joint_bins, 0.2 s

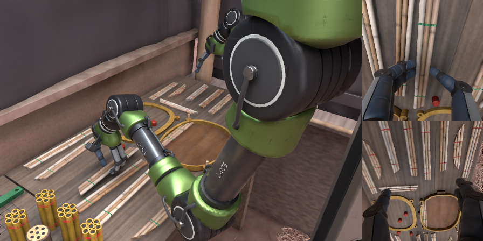R joints 49 15 118 27 -100 149, 417 -540 164, 0 0 -100, -99 10 0, 126, tips 0 -75 146, 12 74 147, -12 74 147. L joints -29 12 97 -16 -72 -157, 543 -8 32, 0 1 -100, 99 -11 0, 26, tips 0 23 145, 12 -21 147, -12 -21 147. Torso joints 597. Base. Camera 52 601 675, 34 -78 -53, -90 -43 5

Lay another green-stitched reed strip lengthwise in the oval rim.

128 128 128 128 128 128 255 128 128 128 128 128 128 128 128 128 126 124 134 127 126 129 23 128 128 128 128 128 128 128 128 128 128 128 128 128
